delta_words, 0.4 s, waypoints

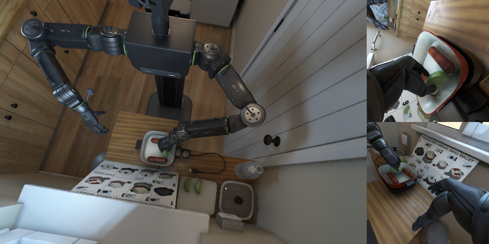R -326 813 249, 40 91 11, 27 0 -96, 81, tips 13 -10 103, 18 89 104, 3 89 105, -10 90 102, -24 88 86. L -40 917 131, 3 87 -49, 98 -11 -13, 11, tips 13 -22 104, 13 -55 105, 6 -37 53, -9 -35 47, -18 -35 43. Base. Camera 1007, 6 95 30, 100 -6 0

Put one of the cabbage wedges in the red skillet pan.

R away 1t500500500m500500500l501499500 L down 26 away 1 tipaway 0 close 11t502483495i502516495m500500500r500500500l500500500 B500500500
